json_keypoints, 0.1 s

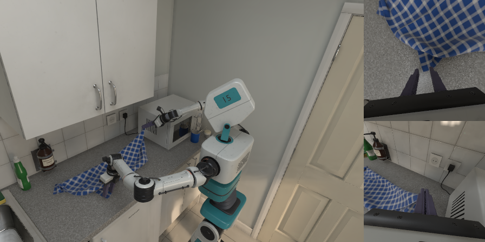R 682 33 227, 76 30 -57, 37 -93 1, 2. L 504 487 40, 19 13 -97, 9 -99 -11, 36. Camera -302 992 1031, 50 -73 -47, -79 -60 10
{"right": {"points": [590.2, -3.9, 295.8, 677.5, 42.7, 227.1, 685.7, 22.5, 227.2]}, "left": {"points": [481.6, 472.3, 156.6, 506.7, 459.8, 36.6, 501.5, 515.1, 42.8]}}

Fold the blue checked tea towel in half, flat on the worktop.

{"right": {"points": [590.3, -3.9, 295.5, 677.4, 43.2, 226.8, 686.1, 21.6, 227.0]}, "left": {"points": [471.6, 465.7, 156.0, 515.8, 446.8, 42.5, 504.9, 501.6, 42.9]}}
